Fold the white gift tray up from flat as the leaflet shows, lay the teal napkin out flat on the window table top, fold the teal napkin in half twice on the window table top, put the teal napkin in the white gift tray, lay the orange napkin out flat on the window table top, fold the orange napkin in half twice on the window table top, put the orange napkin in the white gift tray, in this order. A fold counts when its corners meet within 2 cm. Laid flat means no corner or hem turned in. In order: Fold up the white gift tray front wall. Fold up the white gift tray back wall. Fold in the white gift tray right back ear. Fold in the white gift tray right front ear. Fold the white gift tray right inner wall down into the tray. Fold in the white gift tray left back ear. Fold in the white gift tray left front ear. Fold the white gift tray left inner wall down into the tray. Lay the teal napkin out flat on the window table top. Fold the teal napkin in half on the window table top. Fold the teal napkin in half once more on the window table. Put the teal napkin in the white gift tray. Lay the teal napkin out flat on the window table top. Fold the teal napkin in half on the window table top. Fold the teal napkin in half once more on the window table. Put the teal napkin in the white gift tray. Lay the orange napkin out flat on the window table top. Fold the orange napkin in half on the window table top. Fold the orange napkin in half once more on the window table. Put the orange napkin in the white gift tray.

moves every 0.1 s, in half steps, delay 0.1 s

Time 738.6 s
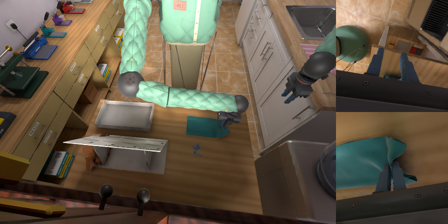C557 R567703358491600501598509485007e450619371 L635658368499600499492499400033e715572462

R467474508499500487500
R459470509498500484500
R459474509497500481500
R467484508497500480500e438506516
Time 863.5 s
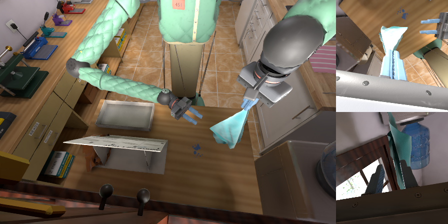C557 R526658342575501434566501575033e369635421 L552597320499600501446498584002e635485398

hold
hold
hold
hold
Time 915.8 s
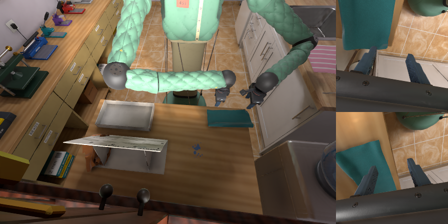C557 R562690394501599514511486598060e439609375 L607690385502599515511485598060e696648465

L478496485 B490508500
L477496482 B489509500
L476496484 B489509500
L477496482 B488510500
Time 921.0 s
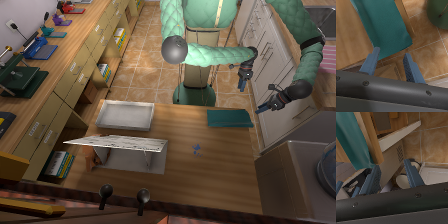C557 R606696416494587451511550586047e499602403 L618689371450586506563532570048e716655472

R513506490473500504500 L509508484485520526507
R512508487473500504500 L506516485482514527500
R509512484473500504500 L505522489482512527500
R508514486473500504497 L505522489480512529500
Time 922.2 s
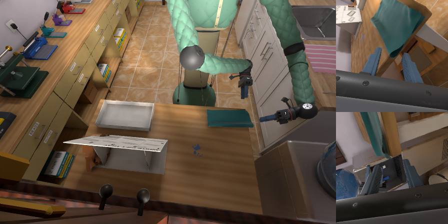C557 R612706406489542410505591542042e519619409 L623702362409542503541587525042e704672484

R510514487473500504500e511556526 L506522491482514527500
R508512486473500502500e510554528 L508520490482512529500
R506512490475500503500e508554527 L507518492482512527500
R507512492475500503500e507552526 L507516494482512523503
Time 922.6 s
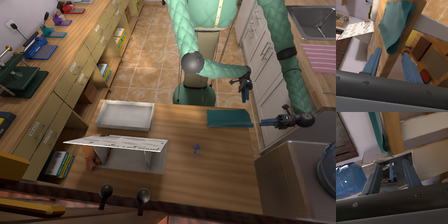C557 R615709402487524404503597524041e521630414 L626707360403523507523597510042e694679482

R507508494480498503503e505542524 L506512496486508518500
R504504495487498501500 L505506498490506513500
R501502498493500501496e504516510 L500502500495504507495
hold
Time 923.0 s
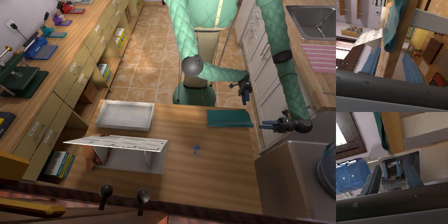C557 R616712400488511401501599511044e522639419 L627710358401511512511599500045e687682478

L498496504500500500500
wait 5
L499496502
hold
hold
R497500490e494510504 L490498503500500500504
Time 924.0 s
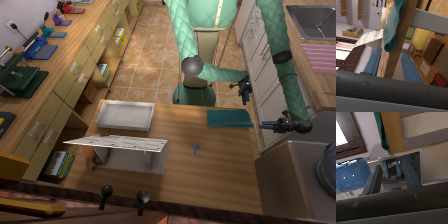C557 R616712400487511401500599511040e522640419 L627710359401511512511599500041e687683477

R496502477e484516507 L480498501500500500505
R493502465e475522509 L470498501
R492502456e469526511 L462498502
R492504449e469530513 L457500504
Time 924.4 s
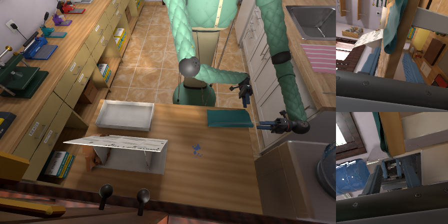C557 R615713394487511401500599511040e519642420 L623711358401510512510599500046e685683477

R494500450e472530515 L457498504
R492498449e472530515 L459498505
R490500433e474522511 L462498504
R488500422 L468502500
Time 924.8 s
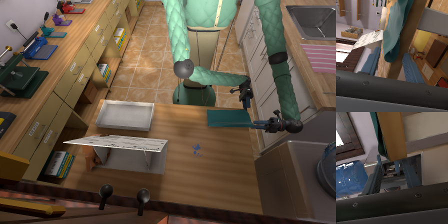C557 R615713389487513402500599513041e512649424 L614710360401511512511599499046e682685477

R489500416 L477504497
R500504496500500500500e504500500 L511504494 B500500500
hold
hold
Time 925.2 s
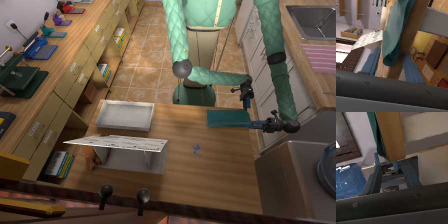C557 R615715390485518403501598518040e510652426 L613712359401510512511599500046e680686477

hold
hold
R500484515494496500503e501508507 L495486513
R503486514492496499496e499516513 L494490509498500499500
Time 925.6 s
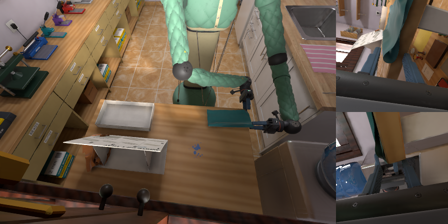C557 R615714388487515402500599515040e510652425 L613711359401511512511599500046e681686478

R504488510492498499500e501518513 L495492507
R504490506494498500500e500516511 L495492507499500497500
R501492503496498500500
hold
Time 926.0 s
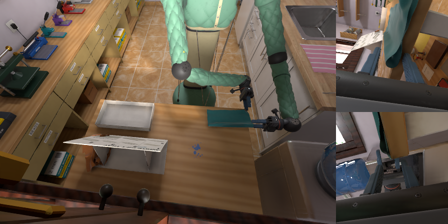C557 R616712390489510401501600510037e509654427 L612709361401512512512599499046e682686480

R498494504
hold
hold
hold
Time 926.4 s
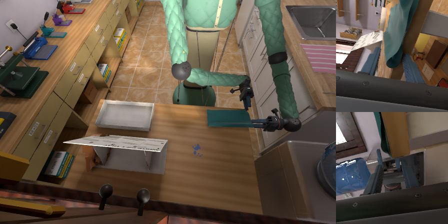C557 R616711390489509401500600509037e509655427 L612709361401512512512599499046e682686480

R498498499e499512508 L497498501
R498498495e494518515 L496500498
R497500492e493520517 L496500498
R496500490501502498500 L494500498
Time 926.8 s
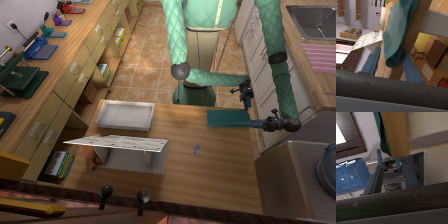C557 R616712389489509401500600509037e508656428 L612710361401512512512599499046e682686479

R496500488503502499500e499512508 L494502498502500501500
R499498487 L495500496
R499500491 L495500496
R500498496500500500500 L496500498
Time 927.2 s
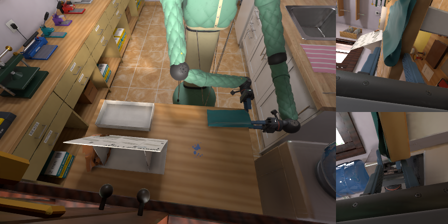C557 R616712386488511401501599511037e506659430 L611711360401511512511599500046e681686478

hold
R499496502
R499496502
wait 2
R499498497 L497496501
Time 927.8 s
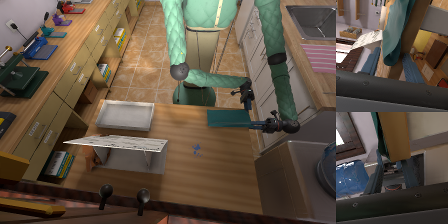C557 R616712385488511401501599511037e507658430 L611711359401511512511599500046e681686478

R498498495
R497498490
R496498488 L497498503
R495498485
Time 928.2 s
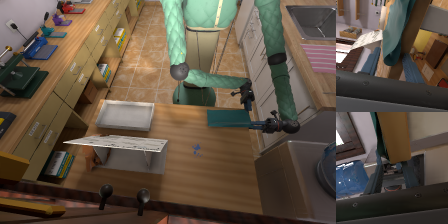C557 R616713383488511401501599511037e507658430 L611711359401511512511599500046e680686478

R494498487
R495498485
R495498485
R495498485 L497496503
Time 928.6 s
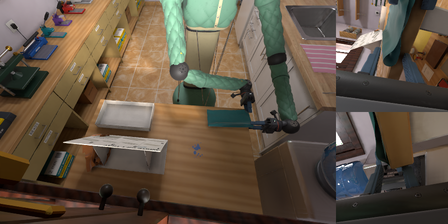C557 R615713380488511401501599511037e506658429 L610711359401511512511599500046e680686478

R496498488
R496496490
R496496494
hold
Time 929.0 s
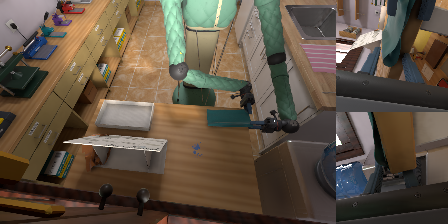C557 R614713377488511401501599511037e506657429 L610711359401511512511599500046e680686478

hold
R499496502
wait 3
R499496502500500500464 L498496504500500500460
L498496504500500500460
L499496502500500500460
L497496501500500500460
